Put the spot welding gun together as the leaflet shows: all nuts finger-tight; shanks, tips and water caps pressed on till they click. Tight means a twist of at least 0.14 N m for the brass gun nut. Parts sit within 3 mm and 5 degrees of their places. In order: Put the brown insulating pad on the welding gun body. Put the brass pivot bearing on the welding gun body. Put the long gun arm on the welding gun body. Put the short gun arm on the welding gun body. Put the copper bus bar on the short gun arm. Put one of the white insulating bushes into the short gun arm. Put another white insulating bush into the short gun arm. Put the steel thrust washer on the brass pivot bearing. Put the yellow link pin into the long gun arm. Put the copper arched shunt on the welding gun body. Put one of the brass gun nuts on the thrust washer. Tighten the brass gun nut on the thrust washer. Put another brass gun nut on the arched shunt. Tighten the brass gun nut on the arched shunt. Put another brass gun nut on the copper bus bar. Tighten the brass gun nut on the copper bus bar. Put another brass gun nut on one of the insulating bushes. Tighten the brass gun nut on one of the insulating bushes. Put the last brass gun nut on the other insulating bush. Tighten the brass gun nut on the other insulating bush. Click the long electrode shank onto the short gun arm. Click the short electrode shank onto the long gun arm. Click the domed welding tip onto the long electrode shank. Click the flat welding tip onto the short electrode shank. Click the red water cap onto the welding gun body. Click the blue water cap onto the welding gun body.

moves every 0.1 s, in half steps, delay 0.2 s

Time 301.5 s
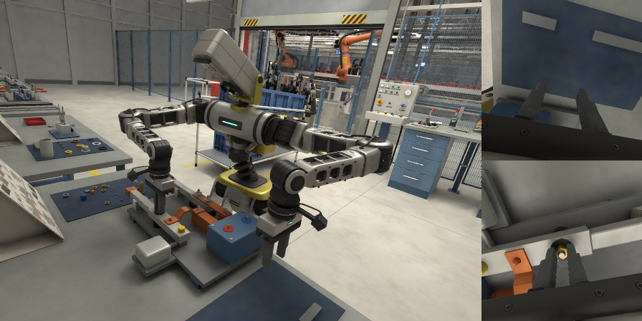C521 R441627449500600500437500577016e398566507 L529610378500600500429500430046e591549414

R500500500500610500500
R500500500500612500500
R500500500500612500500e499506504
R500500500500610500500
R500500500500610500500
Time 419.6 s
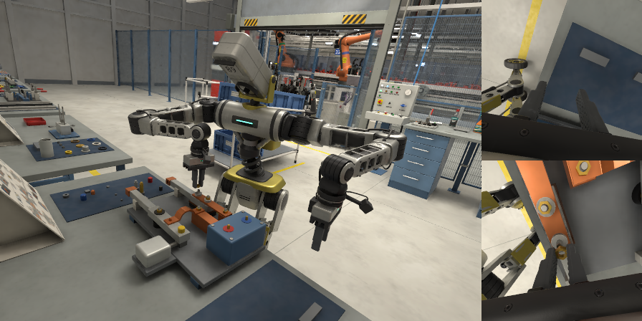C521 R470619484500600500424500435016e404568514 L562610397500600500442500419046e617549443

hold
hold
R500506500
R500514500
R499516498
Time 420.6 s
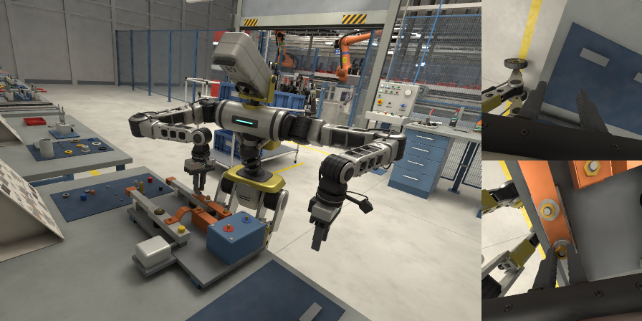C521 R469623484500600500423500436016e404571515 L562610397500600500442500419046e617549443

R500500500500588500500
R501500502500604500500
R501500502500610500500
R501500502500610500500
R501500502500610500500
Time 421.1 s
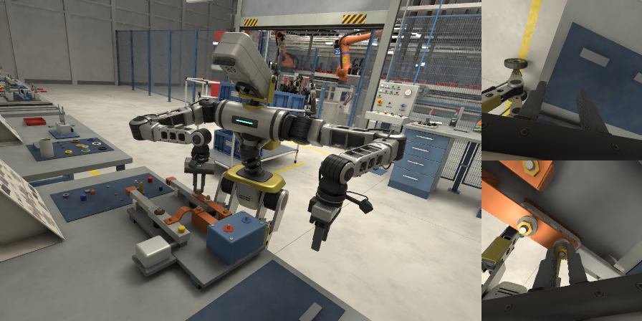C521 R469624484500600500401500515016e405575516 L562610397500600500442500419046e617549443

R501500502500610500500
R501500502500612500500
R501500502500612500500
R501500502502610499500e501506502
R501500502502610499500e496488498
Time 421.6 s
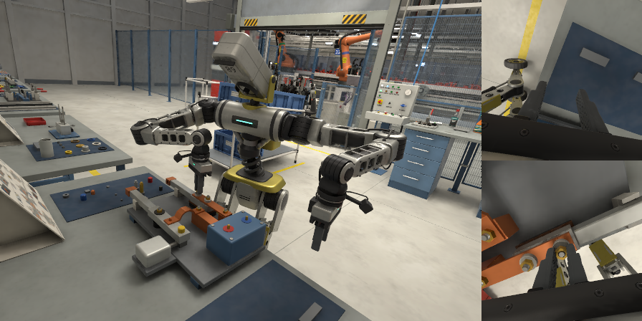C521 R469624484500600500466500594016e406580517 L562610397500600500442500419046e617549443

R501500502500612500500
R500500500500612500500
R500500500500610500500e500496497
R500500500500610500500
R500500500500612500500
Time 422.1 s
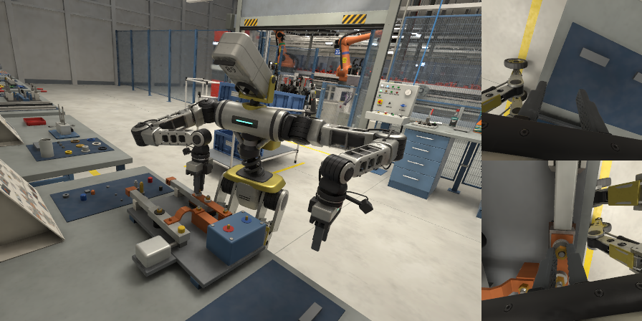C521 R469624484500600500565500576016e406579517 L562610397500600500442500419046e617549443

R500500500500612500500e499494498
R500500500500610500500e497486497
R500500500500612500500
R500500500500612500500e500500500
R500500500500610500500e497492497
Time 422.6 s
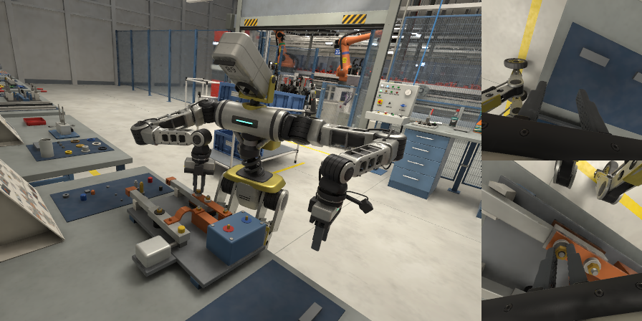C521 R469624484500600500598500479016e406580517 L562610397500600500442500419046e617549443

R500500500500610500500
R500500500500612500500
R500500500500612500500e500496500
R500500500500604500500
R500500500500564500500
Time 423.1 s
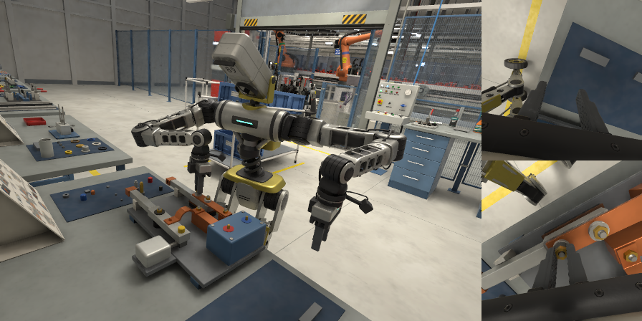C521 R469624484500600500529500404016e406580517 L562610397500600500442500419046e617549443

hold
hold
R500498500500500500500
hold
R500498500500496500510
R500498500500470500508e495486497
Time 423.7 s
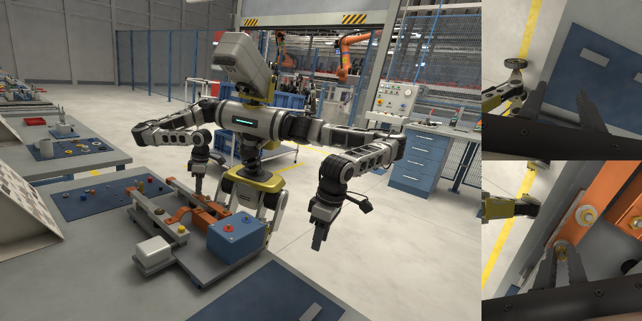C521 R469624484500600500501500400016e407581517 L562610397500600500442500419046e617549443

R500498500500438500500
R500500500500410500500
R501500502502392499500
R500500500500384500500
R500500500500382500500
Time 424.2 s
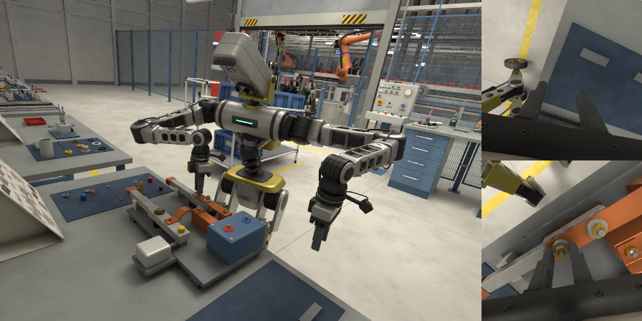C521 R470624484500600500562500421024e406577516 L562610397500600500442500419046e617549443

R500500500500382500500
R500500500500384500500
R500500500500384500500e495476497
R500500500502382499500
R500500500500382500500
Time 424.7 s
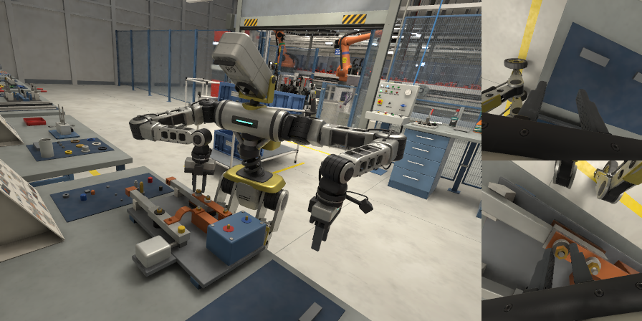C521 R470624484500600500598500522024e405571515 L562610397500600500442500419046e617549443

R500500500499384498500
R500498500499384498500
R500500500500382500500
R500500500500382500500
R500500500500384500500
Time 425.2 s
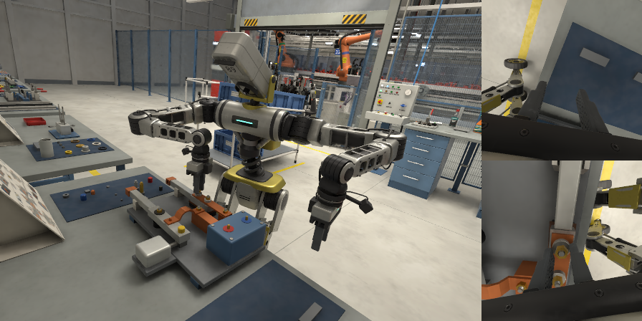C521 R470624484500600500511500599024e404567515 L562610397500600500442500419046e617549443

R500500500500384500500
R500500500500382500500e499480496
R500500500500382500500
R500498500500382500500
R500500500500384500500
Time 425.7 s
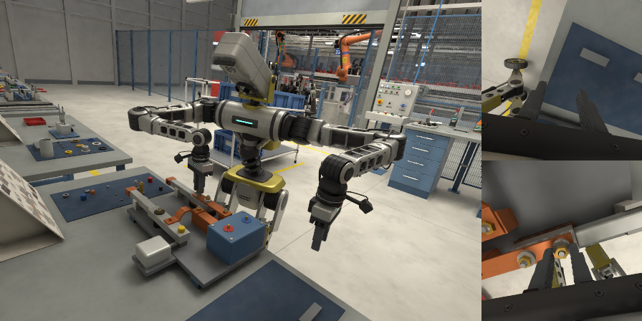C521 R470624484500600500415500553024e404563514 L562610397500600500442500419046e617549443

R500500500500384500500
R500500500500382500500
R500500500500396500489
R500500500500464500500e499488498
R500500500500540500500
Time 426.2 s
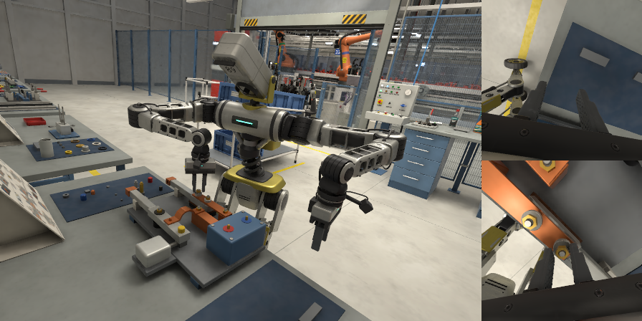C521 R470623484501600500408500460019e404560513 L562610397500600500442500419046e617549443

R500500500501588502500
R500500500500610500500
R500500500500616500496
R500500500500616500500
R500500500500616500500
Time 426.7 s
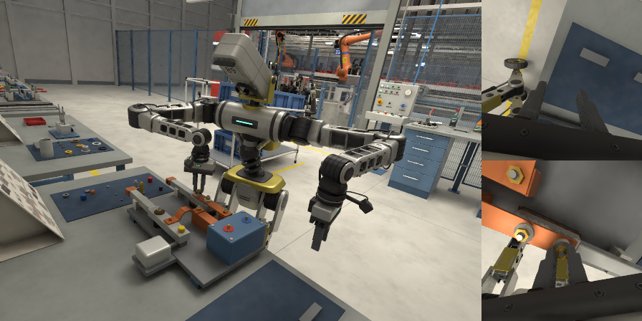C521 R470624484500600500406500535016e404562513 L562610397500600500442500419046e617550443

R500500500500618500500
R500500500500618500500
R500500500500618500500
R500500500500618500500e498508504
R500500500500616500500
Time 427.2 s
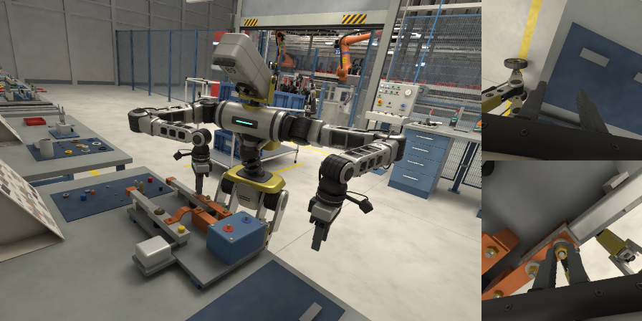C521 R470624484500600500491500600016e404567514 L562610397500600500442500419046e617550443

R500500500500616500500
R500500500500618500500
R500500500500618500500
R500500500500616500500
R500500500500616500500
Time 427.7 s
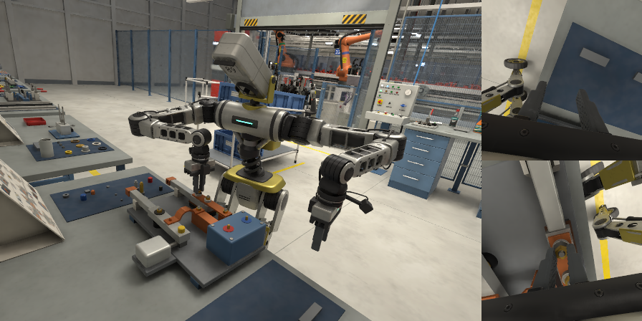C521 R470624484500600500586500551016e404571515 L562610397500600500442500419046e617549443

R500500500500618500500
R500500500500618500500e504512502
R500500500500616500500
R500500500500616500500
R500500500500618500500
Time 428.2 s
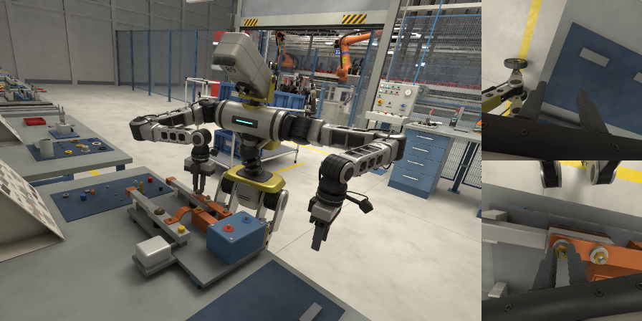C521 R469624484500600500577500436016e405575516 L562610397500600500442500419046e617549443

R500500500500618500500
R500500500502610499500
R500500500502568499500e503506500
hold
hold
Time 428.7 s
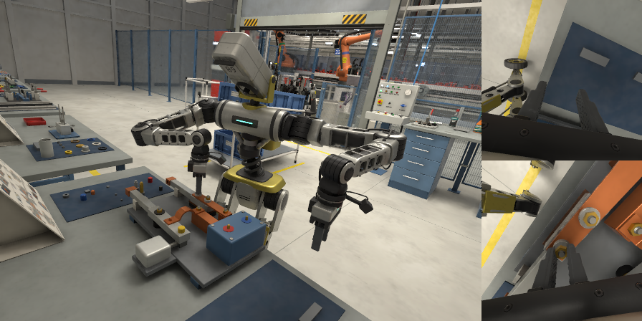C521 R469624484501600500502500400016e406580517 L562610397500600500442500419046e617549443

R500500500500500500500
hold
R500500500500494500510
R500500500500468500507
R500500500500438500500
R500500500500410500500
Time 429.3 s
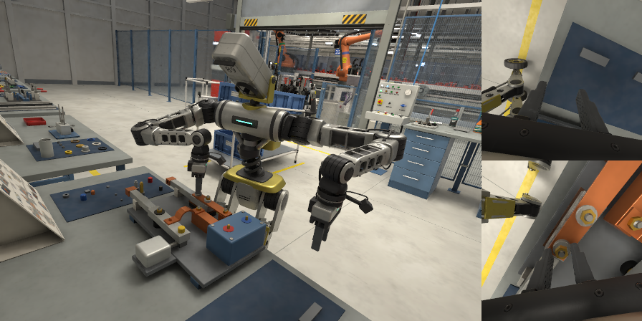C521 R469624484500600500511500401023e406579517 L562610397500600500442500419046e617549443

R500500500500392500500
R500500500500384500500
R500500500500384500500
R500500500500384500500e496478495
R500500500500382500500
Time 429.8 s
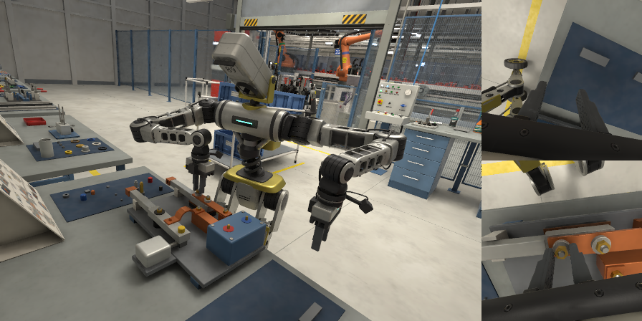C521 R470624484500600500590500456023e405575516 L562610397500600500442500419046e617549443

R500500500500382500500
R501500502499384498500
R500500500499384498500
R500500500500382500500
R500500500500382500500e496476495
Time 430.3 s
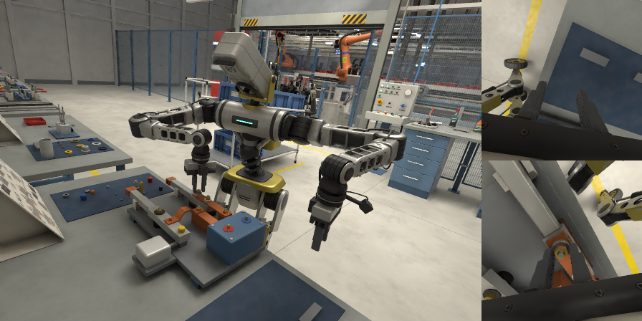C521 R470624484500600500579500562023e404570515 L562610397500600500442500419046e617549443

R500498500500382500500
R500498500500384500500
R500500500500384500500
R500500500500382500500
R500500500500382500500
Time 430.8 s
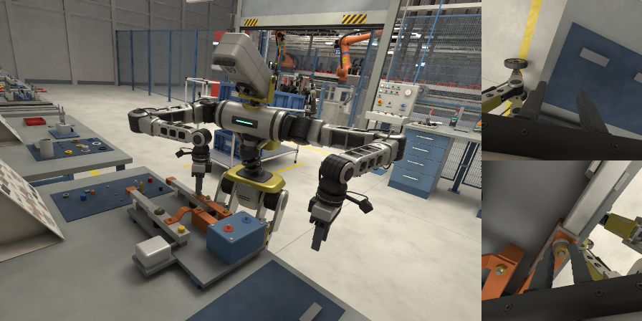C521 R470624484500600500478500598023e404565514 L562610397500600500442500419046e617549443

R500500500500384500500
R500500500500384500500
R500500500500382500500e502482496
R500500500500382500500
R500500500500384500500
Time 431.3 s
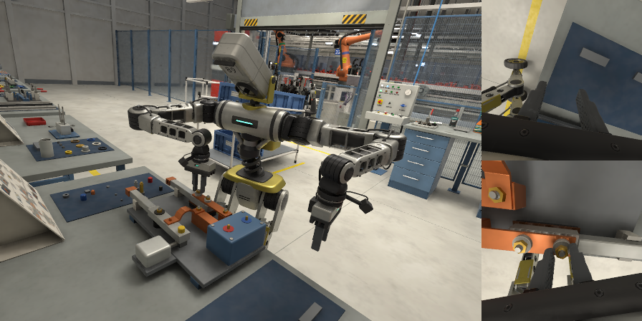C521 R470624484500600500402500522023e404561513 L562610397500600500442500419046e617549443

R500500500500396500489
R500500500500464500500
R500500500500540500500
R500500500500586500500
R500500500500608500500e501510502
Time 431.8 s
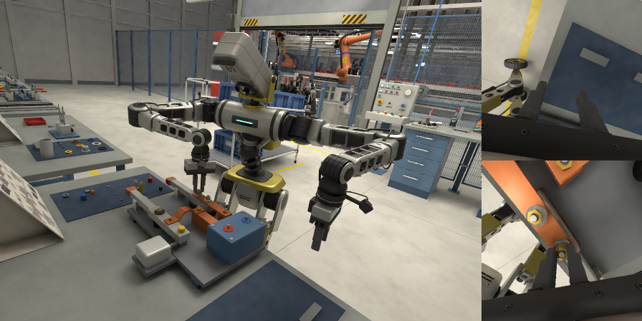C521 R469624484500600500404500472016e404560513 L562610397500600500442500419046e617549443

R500500500500616500500
R500500500500618500500
R500500500500618500500e498508501
R500500500500618500500
R500500500500618500500
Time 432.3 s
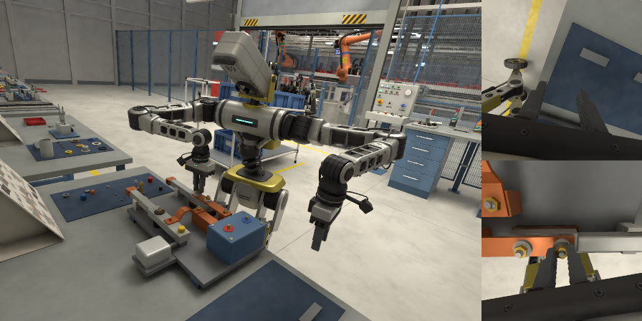C521 R470624484500600500431500572016e404563514 L562610397500600500442500419046e617549443

R500500500500618500500
R500500500500616500500
R500500500500616500500
R500500500500618500500
R500500500500618500500
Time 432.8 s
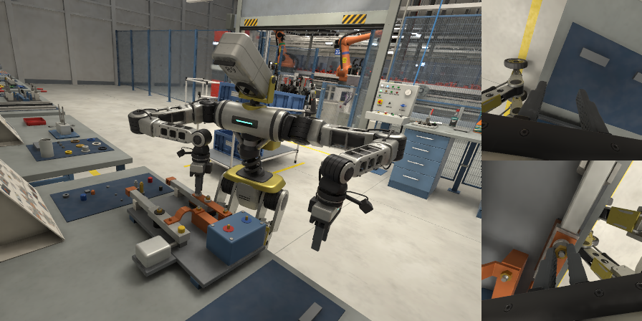C521 R470624484500600500535500594016e404568515 L562610397500600500442500419046e617549443

R500500500500616500500e500508503
R500500500500616500500
R500500500500618500500
R500500500500618500500
R501500502500618500500
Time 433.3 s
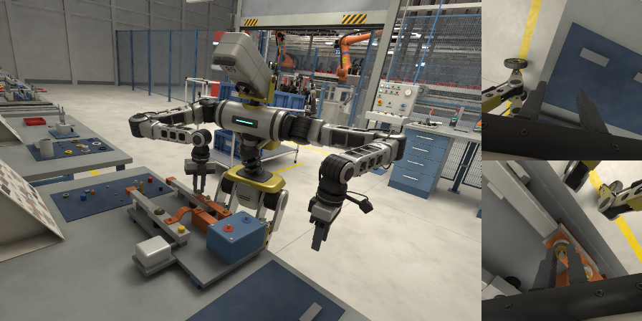C521 R469624484500600500600500509016e405572515 L562610397500600500442500419046e617549443

R501500502500618500500
R501500502500616500500
R501500502500616500500
R501500502500616500500e503514503
R501500502500608500500
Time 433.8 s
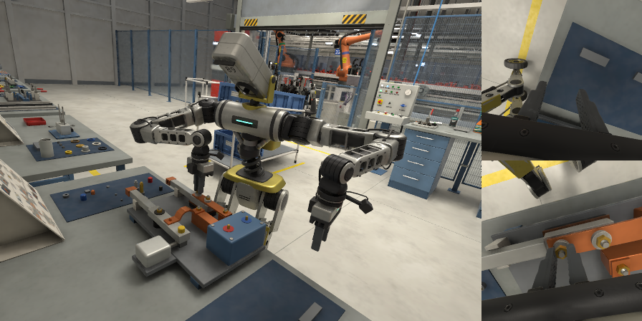C521 R469624484500600500551500414016e406578517 L562610397500600500442500419046e617549443

R500500500500568500500
R500500500500524500500
hold
hold
R501500502500468500510
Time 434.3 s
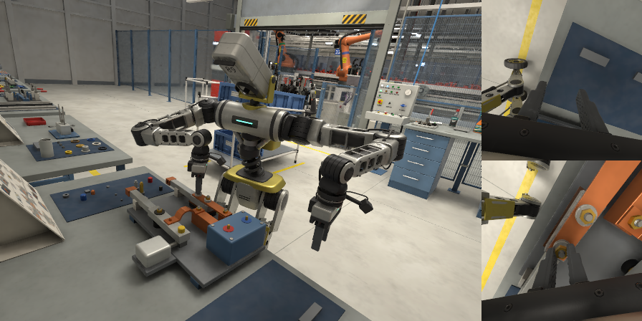C521 R469624484500600500500500400016e406580517 L562610397500600500442500419046e617549443

R501500502500434500507
R500500500500408500500
R499500498500392500500
R500500500502384499500
R500498500500382500500
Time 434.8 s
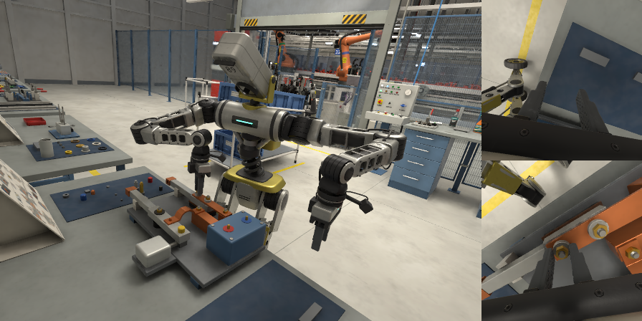C521 R470624484500600500562500421023e406577517 L562610397500600500442500419046e617549443

R500500500500384500500e495474494
R500500500500384500500
R500500500500382500500
R500500500499382498500
R500500500499384498500
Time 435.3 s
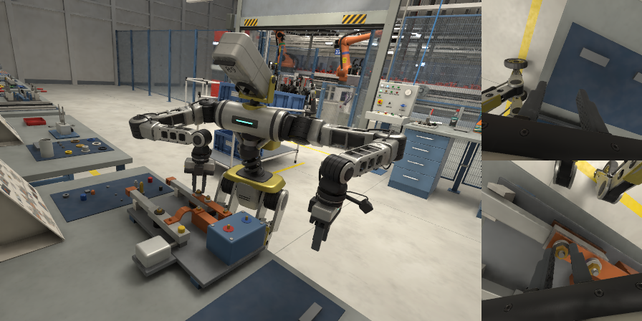C521 R470624484500600500598500522023e405571515 L562610397500600500442500419046e617549443

R500500500500384500500
R500500500500382500500
R500500500500382500500
R500500500500382500500
R500500500500382500500e499478496
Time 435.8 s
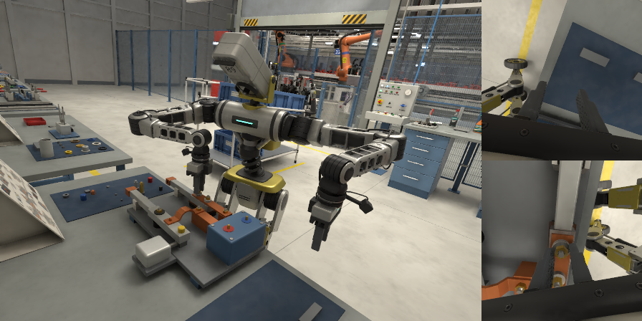C521 R470624484500600500522500597023e404568515 L562610397500600500442500419046e617549443

R500500500500384500500
R500498500500384500500
R500500500500384500500
R500500500500382500500
R500500500500382500500
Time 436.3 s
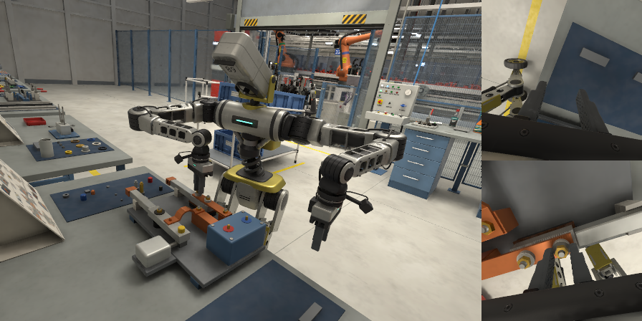C521 R470624484500600500422500562023e404563514 L562610397500600500442500419046e617549443

R500500500500384500500
R500500500500384500500
R500500500500396500489
R500500500500464500500e500486497
R500500500500540500500
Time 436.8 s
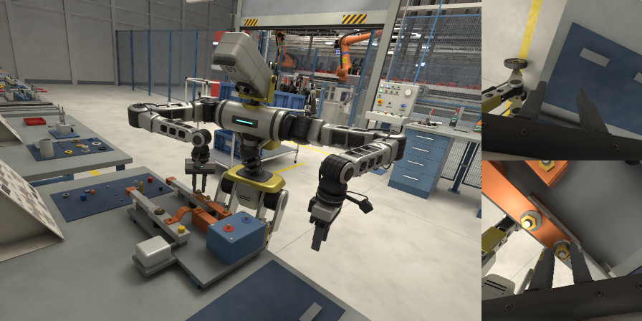C521 R469624484500600500408500460018e404560513 L562610397500600500442500419046e617549443

R500500500501586502500
R500500500500608500500
R500500500500616500500
R500500500500618500500
R500500500500618500500
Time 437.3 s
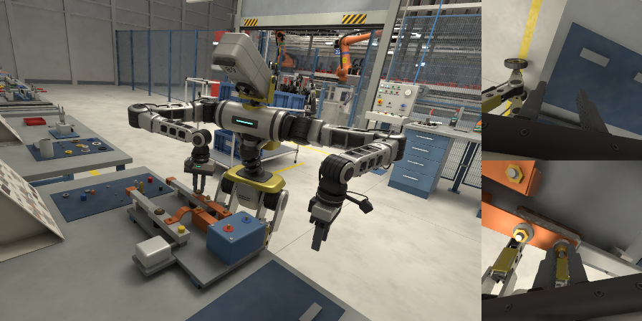C521 R470624484500600500406500534016e404562513 L562610397500600500442500419046e617549443

R500500500500618500500
R500500500500616500500
R500500500500616500500
R500500500500618500500e500508503
R500500500500618500500
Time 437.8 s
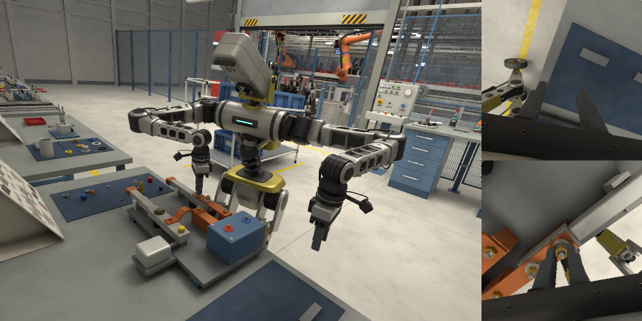C521 R470624484500600500490500600016e404567514 L562610397500600500442500419046e617549443

R500500500500618500500
R500500500500618500500
R500500500500616500500
R500500500500616500500
R500500500500618500500
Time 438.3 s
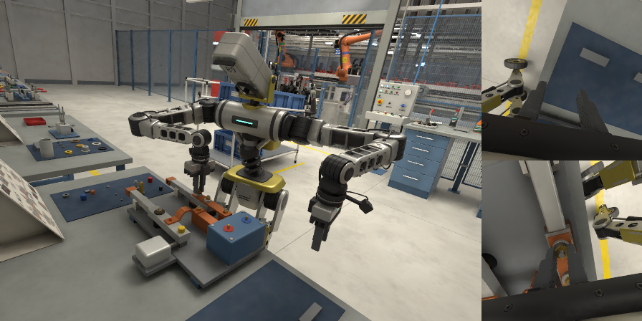C521 R470624484500600500586500551016e404571515 L562610397500600500442500419046e617549443

R501500502500618500500
R501500502500616500500e504512502
R501500502500616500500
R501500502502616499500
R501500502502618499500
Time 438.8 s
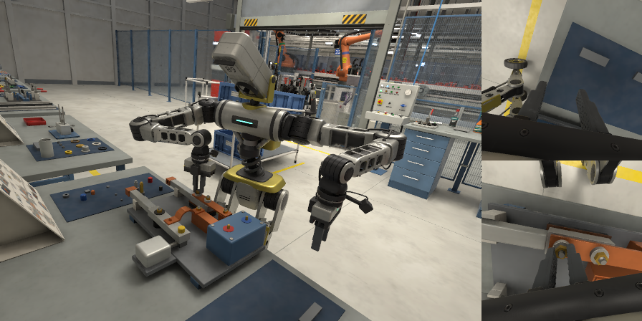C521 R469624484500600499583500445016e405575516 L562610397500600500442500419046e617549443

R501500502500618500500
R501500502500608500500
R501500502502566499500e503506500
R501500502502524499500
hold
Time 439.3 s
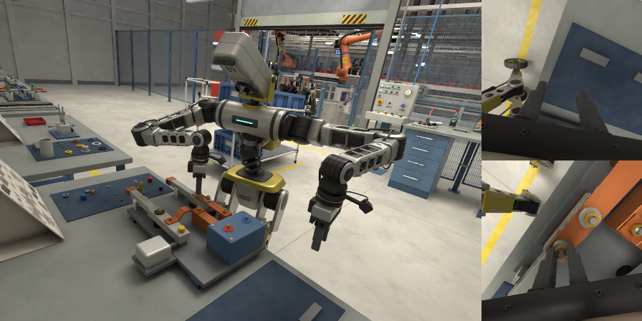C521 R469624484500600500502500400016e406580518 L562610397500600500442500419046e617549443

hold
R503500500500468500510
R503500500500432500507
R500500500500406500500
R497500500500392500500
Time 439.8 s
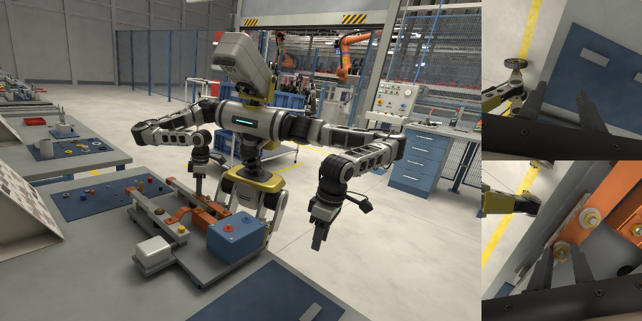C521 R470625484500600500525500403023e406579517 L562610397500600500442500419046e617549443

R499500498500386500500
R499498498500384500500
R500500500500382500500
R500500500500382500500e495474494
R500500500500382500500
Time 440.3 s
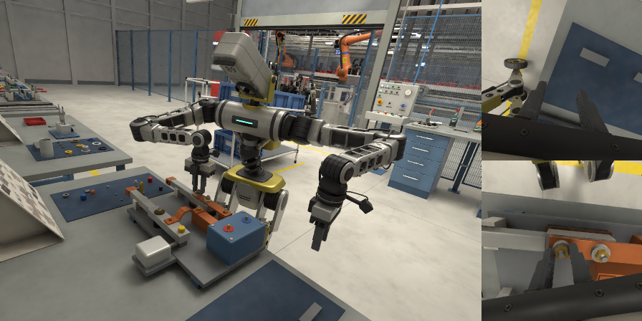C521 R470624484500600500597500477023e405574516 L562610397500600500442500419046e617549443

R500498500500384500500
R500500500500384500500
R500500500500382500500
R500500500500382500500
R500500500502384499500
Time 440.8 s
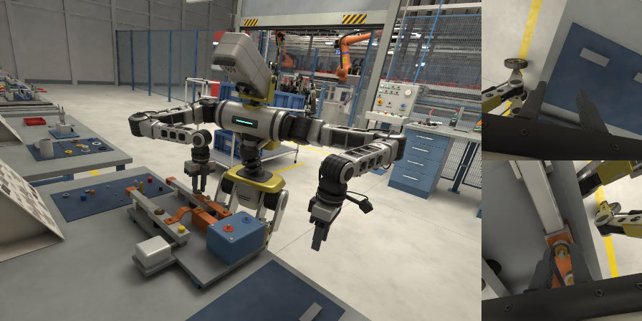C521 R470624484500600500553500585023e404569515 L562610397500600500442500419046e617549443

R500500500502384499500
R500500500500382500500e497480497
R500500500499382498500
R500500500500384500500
R500500500500384500500
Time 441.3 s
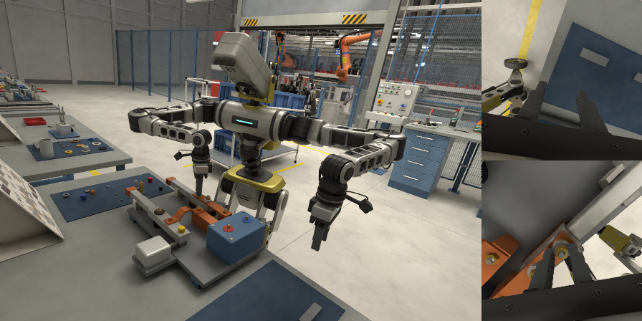C521 R470624484500600500456500590023e404564514 L562610397500600500442500419046e617549443

R500498500500382500500
R500500500500382500500
R500500500500382500500e503484495
R500500500500384500500
R500500500500396500477
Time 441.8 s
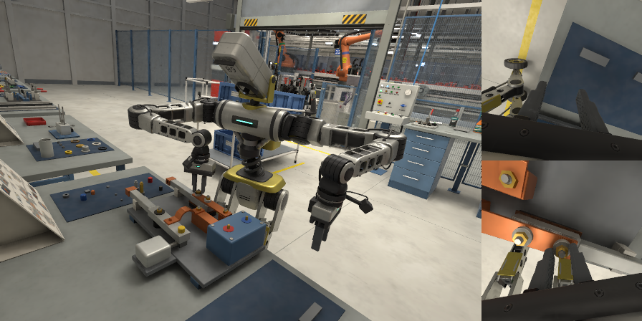C521 R470624484500600500400500499023e404561513 L562610397500600500442500419046e617549443

R500500500500464500500
R500500500500540500500
R500500500502586499500e501508502
R500500500502606499500
R500500500500612500500
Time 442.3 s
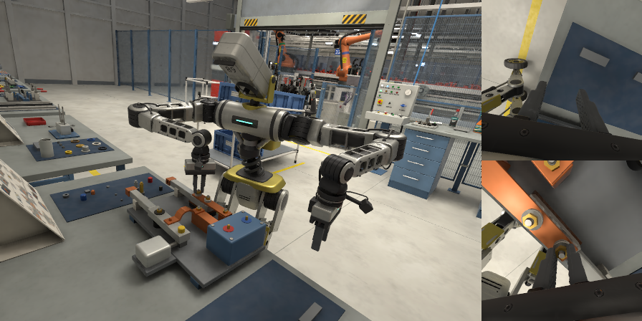C521 R470624484500600500400500490016e404560513 L562610397500600500442500419046e617549443

R500500500500614500500
R500500500500614500500
R500500500500614500500e501508502
R500500500500614500500
R500500500500612500500
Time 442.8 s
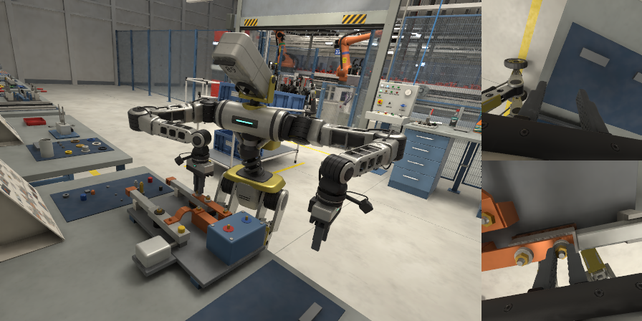C521 R470625484500600500445500584016e404564514 L562610397500600500442500419046e617549443

R500500500500612500500
R500500500501614502500
R500500500501614502500
R500500500500614500500
R500500500500614500500e500510503
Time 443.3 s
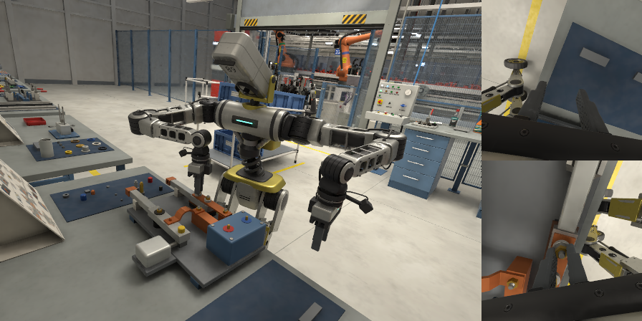C521 R469625484500600500549500587016e404569515 L562610397500600500442500419046e617549443

R500500500500614500500
R500500500500612500500
R500500500500612500500
R500500500500614500500
R500500500500614500500
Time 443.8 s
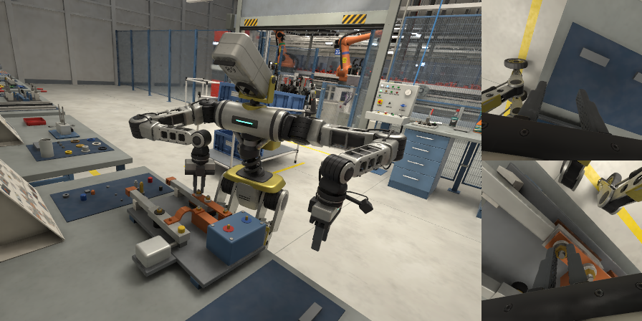C521 R469625484500600500600500498016e405573516 L562610397500600500442500419046e617549443

R500500500500614500500
R500500500500606500500e504512502
R500500500500566500500
hold
hold
